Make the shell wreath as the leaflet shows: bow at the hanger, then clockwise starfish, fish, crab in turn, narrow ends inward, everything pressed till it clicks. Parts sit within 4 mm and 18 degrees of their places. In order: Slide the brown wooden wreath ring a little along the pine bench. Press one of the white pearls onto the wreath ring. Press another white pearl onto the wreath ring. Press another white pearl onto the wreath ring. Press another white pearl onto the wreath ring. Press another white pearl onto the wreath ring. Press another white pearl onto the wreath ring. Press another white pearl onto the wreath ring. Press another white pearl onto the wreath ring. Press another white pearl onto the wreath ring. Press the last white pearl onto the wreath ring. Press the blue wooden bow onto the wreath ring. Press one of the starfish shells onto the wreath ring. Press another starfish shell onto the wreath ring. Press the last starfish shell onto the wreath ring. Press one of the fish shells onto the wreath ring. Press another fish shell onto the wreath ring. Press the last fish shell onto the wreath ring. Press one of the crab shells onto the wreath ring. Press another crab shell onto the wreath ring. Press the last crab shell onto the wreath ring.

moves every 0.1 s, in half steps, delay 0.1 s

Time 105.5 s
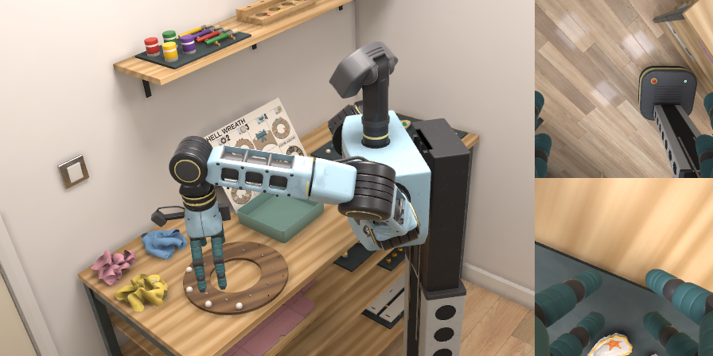C532 R574785729505599511406501535030t519477631i519523631m481523631r481477631e581746649 L457681473496600500494500600112t519566631i519434631m481434631r481566631e531645467

R630506513501530498500
R612512507500526497500
R589518504500522497500
R554516502501514498500
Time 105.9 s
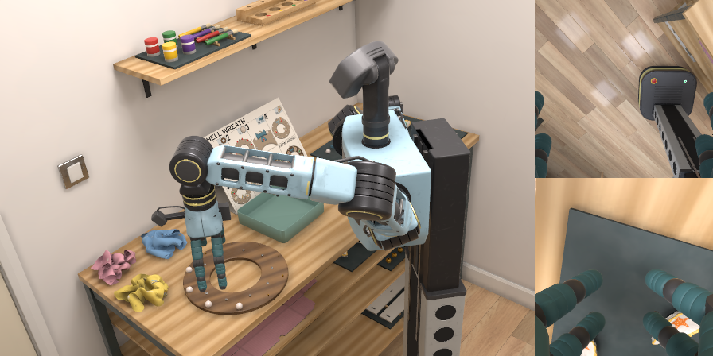C532 R594786731507599510413501550030t519477631i519523631m481523631r481477631e585742651 L458681473496600500494500600112t519566631i519434631m481434631r481566631e531645467

R527508501501508498500
hold
R503500500
hold
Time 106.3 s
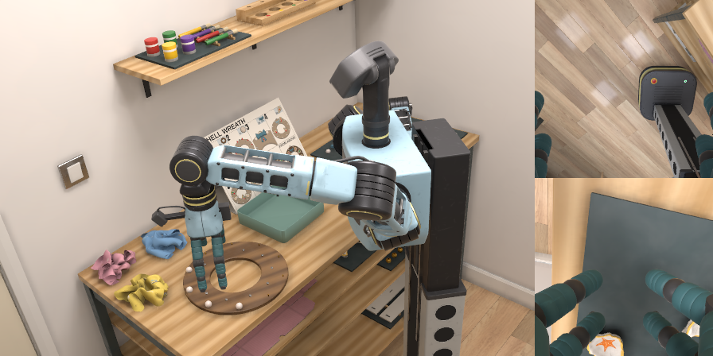C532 R599788731508599510416502554030t519477631i519523631m481523631r481477631e585742651 L457681473496600500494500600112t519566631i519434631m481434631r481566631e531645467

hold
hold
hold
R500502497
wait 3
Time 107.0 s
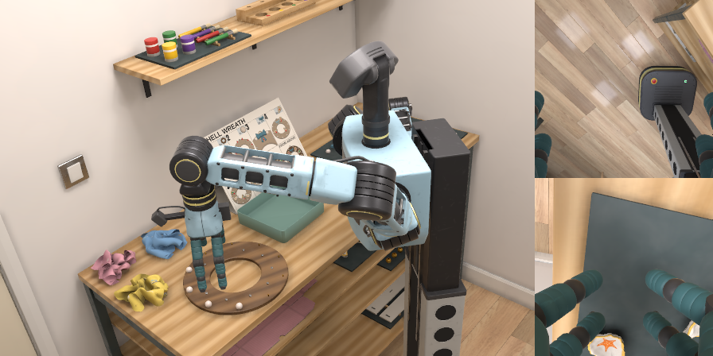C532 R599788731508599510416502554030t519477631i519523631m481523631r481477631e585742651 L457681473496600500494500600112t519566631i519434631m481434631r481566631e531645467

hold
B496496500
B488490500
B480482500
B472474500
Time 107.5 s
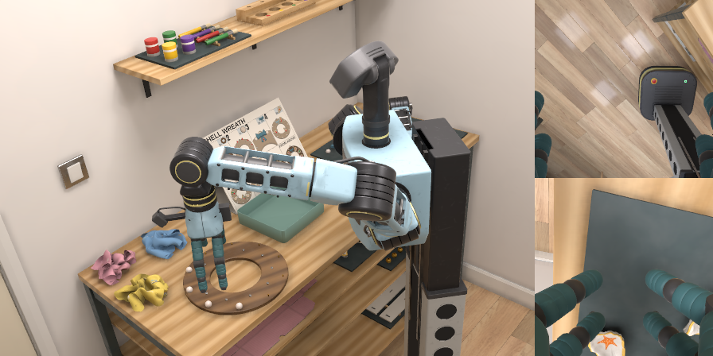C532 R601787733509599510416502554030t519477631i519523631m481523631r481477631e589742655 L459682475496600500494499600112t519566631i519434631m481434631r481566631e535645471

B465468501
R502504507 B459463501
B454458501
B451455500
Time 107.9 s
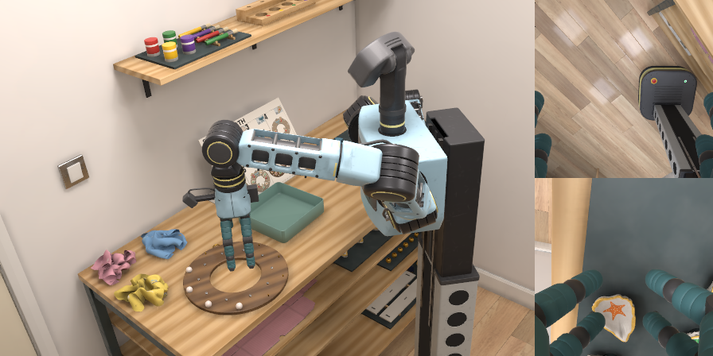C532 R614788746508599510416502554030t519477631i519523631m481523631r481477631e599742667 L472681489496600500494500600112t519566631i519434631m481434631r481566631e546645482

B449454500
B449454500
B450455501
B453457501
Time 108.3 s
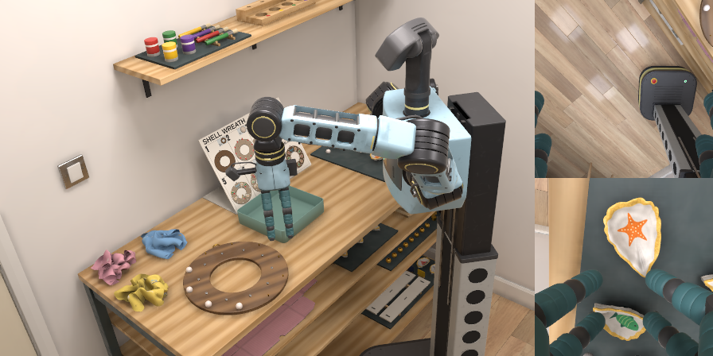C532 R635788770508599510416502554030t519477631i519523631m481523631r481477631e623742692 L494681512496600500494500600112t519566631i519434631m481434631r481566631e570645508

R500498497 B457461501
B463466500
B469472500
B476479500
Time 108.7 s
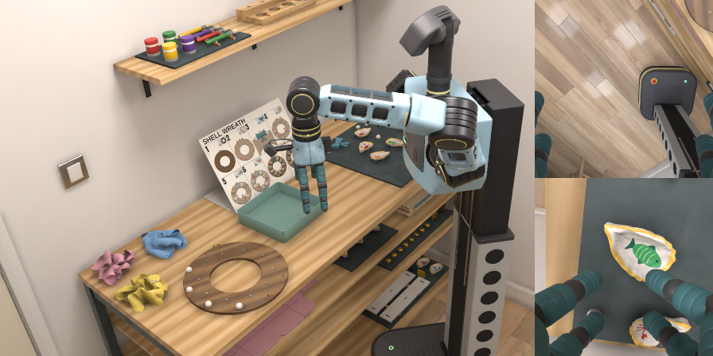C532 R650789786508599509415502553030t519477631i519523631m481523631r481477631e635742705 L509681528495600500494500600112t519566631i519434631m481434631r481566631e582645521

B485486500
B493494500
hold
hold
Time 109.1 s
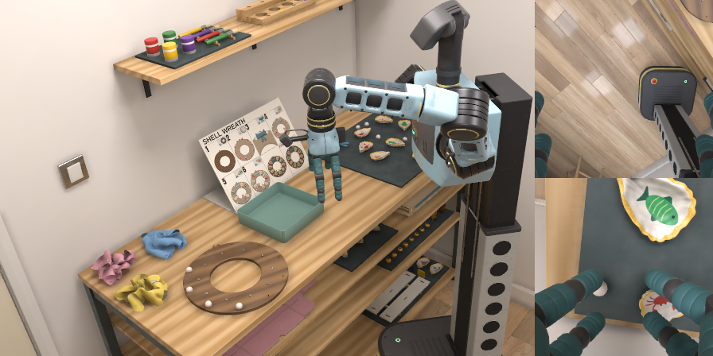C532 R656788793508599509415502553030t519477631i519523631m481523631r481477631e642742712 L516681535496600500494500600112t519566631i519434631m481434631r481566631e589645528

hold
hold
hold
hold
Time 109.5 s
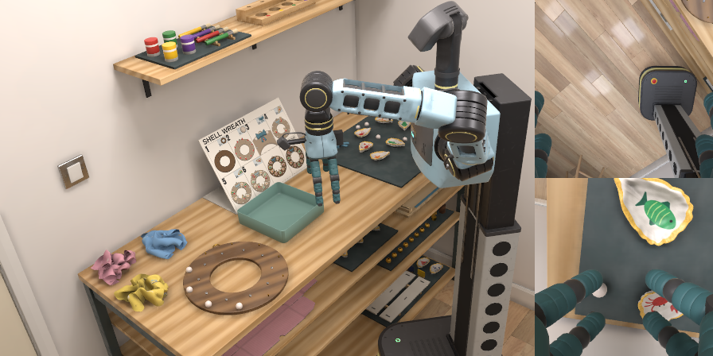C532 R656788792508599510415502553030t519477631i519523631m481523631r481477631e642742712 L515681534496600500494500600112t519566631i519434631m481434631r481566631e589645528

hold
hold
R519498508500504500500
R541500520500508500500
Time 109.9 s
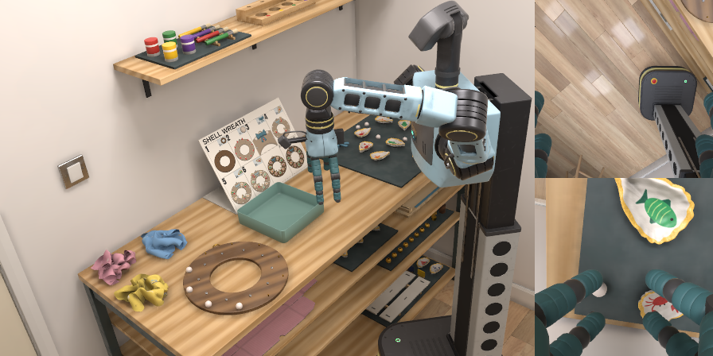C532 R656788792508599510415502553030t519477631i519524631m481523631r481477631e642742713 L515681534496600500494500600112t519566631i519434631m481434631r481566631e589645528

R557504528500510500500
R559512529500512500500
R551526523501512498500
R538540517501512498500
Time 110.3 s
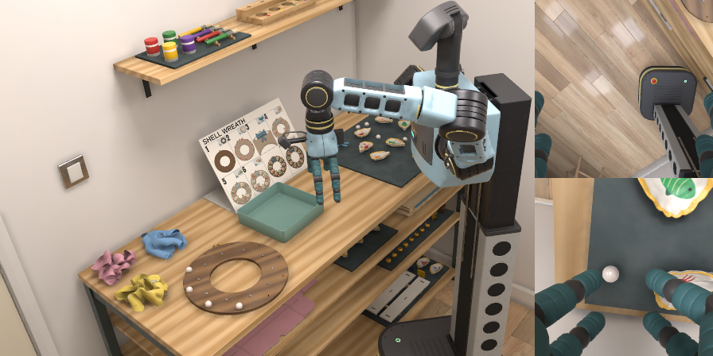C532 R663789796508599509418502557030t519477631i519523631m481523631r481477631e643738717 L515681534496600500494500600112t519566631i519434631m481434631r481566631e589645528

R522534507
R510520503
hold
hold
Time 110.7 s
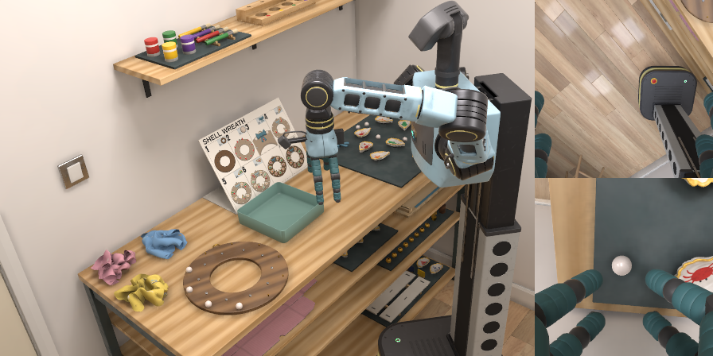C532 R668794798509599509421502562030t519477631i519523631m481523631r481477631e642737721 L515681534496600500494500600112t519566631i519434631m481434631r481566631e589645528

hold
R507522508
R510542513498500499500
R510552513
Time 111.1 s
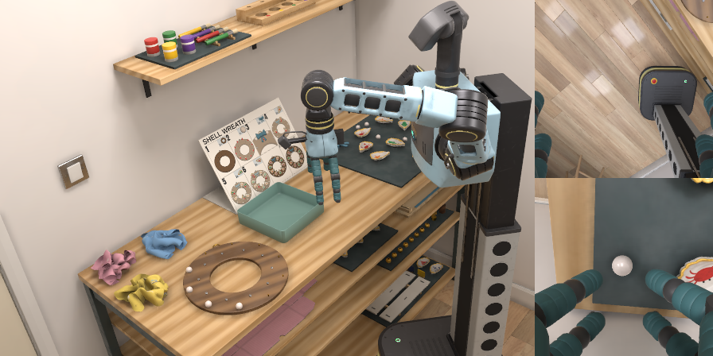C532 R669797799509599509421502562030t519477631i519523631m481523631r481477631e641736723 L515681534496600500494500600112t519566631i519434631m481434631r481566631e589645528

R507546508
R503532502
R503520500
hold
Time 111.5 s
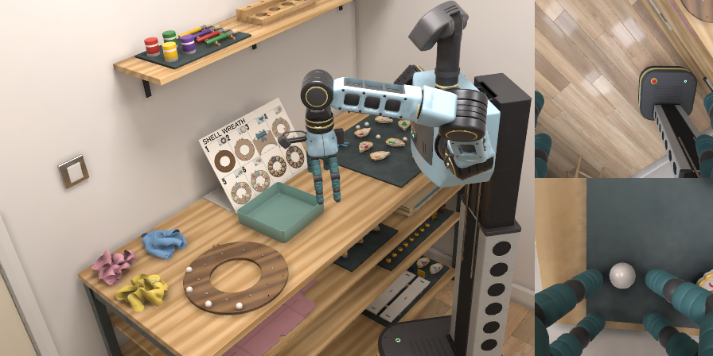C532 R670804800510599508421503562030t519477631i519523631m481523631r481477631e638736726 L515681534496600500494500600112t519566631i519434631m481434631r481566631e589645528

hold
hold
Rt500505500i500495500m500495500r500505500
hold
Rt500505500i500495500
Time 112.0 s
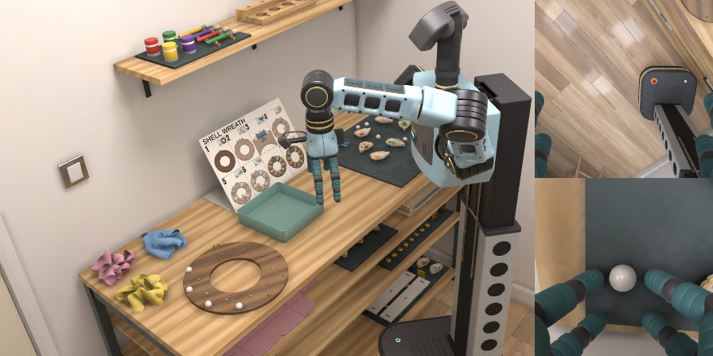C532 R670804801510599508421503562024t519480631i519521631m481520631r481480631e638736726 L515681534496600500494500600112t519566631i519434631m481434631r481566631e589645528

Rt500506500i500495500m500495500r500505500
Rt500505500i500495500m500495500r500505500
Rt500506500i500495500r500505500
Rt500501500i500499500m500495500r500505500
